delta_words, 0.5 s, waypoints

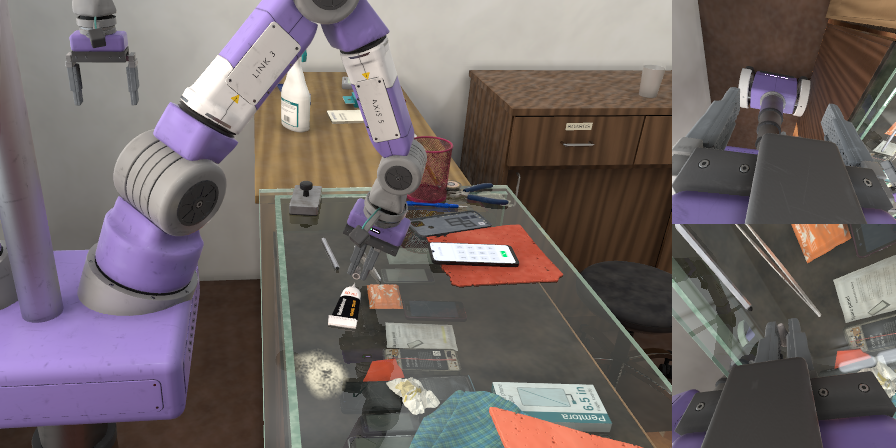R 60 599 1006, -24 95 21, 92 29 -26, 12. L -431 387 1268, 0 100 0, 99 0 11, 94. Camera 627, 1 45 89, 100 -3 0

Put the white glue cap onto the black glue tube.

R left 4 down 8 near 24 tipaway 0 close 2 L right 0
